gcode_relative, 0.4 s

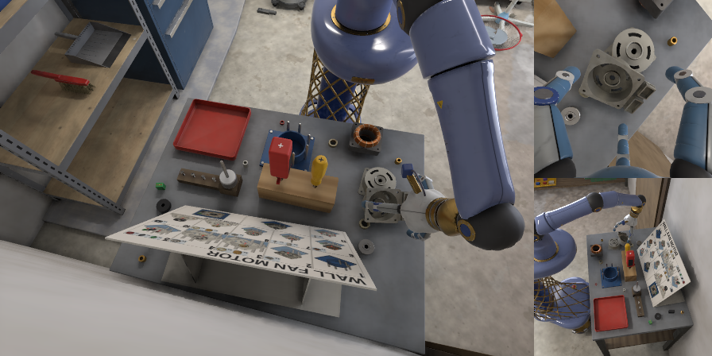R 548 157 69, -40 -18 -90, -21 97 -10, 130, tips 0 -73 146, 63 36 147, -63 36 147. Base. Camera 823 -60 688, -41 -14 -90, -23 97 -5

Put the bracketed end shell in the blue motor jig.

G91 G1 X0.7 Y0.4 Z-1.2 A0.0 B0.0 C0.0 S130.3
